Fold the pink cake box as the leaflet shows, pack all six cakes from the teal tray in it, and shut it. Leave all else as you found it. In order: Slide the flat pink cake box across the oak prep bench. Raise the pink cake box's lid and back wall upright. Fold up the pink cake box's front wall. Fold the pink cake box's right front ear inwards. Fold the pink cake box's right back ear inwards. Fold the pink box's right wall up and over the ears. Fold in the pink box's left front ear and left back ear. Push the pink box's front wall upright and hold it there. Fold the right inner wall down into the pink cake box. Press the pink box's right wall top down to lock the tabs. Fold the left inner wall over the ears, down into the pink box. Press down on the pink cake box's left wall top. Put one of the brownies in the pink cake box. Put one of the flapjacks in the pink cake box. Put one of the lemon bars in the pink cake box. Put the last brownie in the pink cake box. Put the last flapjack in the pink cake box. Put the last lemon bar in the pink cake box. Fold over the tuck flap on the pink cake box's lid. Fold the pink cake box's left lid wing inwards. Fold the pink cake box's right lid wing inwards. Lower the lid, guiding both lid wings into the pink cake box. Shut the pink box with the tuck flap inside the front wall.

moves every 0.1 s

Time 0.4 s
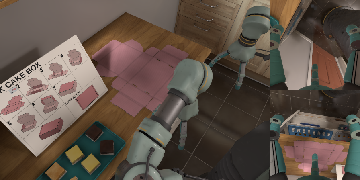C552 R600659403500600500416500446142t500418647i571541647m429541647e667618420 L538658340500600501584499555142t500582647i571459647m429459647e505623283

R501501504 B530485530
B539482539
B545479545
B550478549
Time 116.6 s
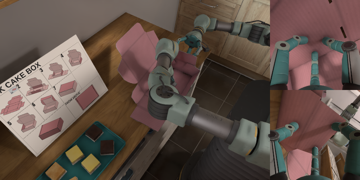C552 R563680448450521416489402482084t500449647i543525646m457525647e658665473 L534701415500600501442501419039t500527646i525487646m477486647e525636345

R495497491m499501500
Li508500503
Lt500505502
Li508499503
Lt500505502m497499500
Li508498502
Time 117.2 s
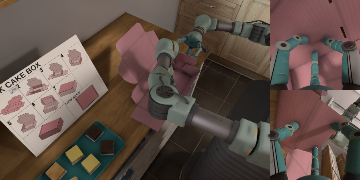C552 R562680446449522417488402481085t500449647i544525646m456525647e659664473 L534701415500600501442501419040t500528647i525488647m476486647e525636345

hold
R499499497 Lm499500500
Lt500506502i507498502m501501500
Ri499501501
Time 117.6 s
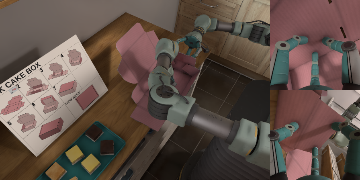C552 R562680446449522417488402481085t500449647i544525646m456525647e659665473 L534701415500600501442501419041t500527647i525487647m475485647e525635345

Li507497502
hold
Lm501501500
hold
R499498497502500498500i500501500 Li506497502
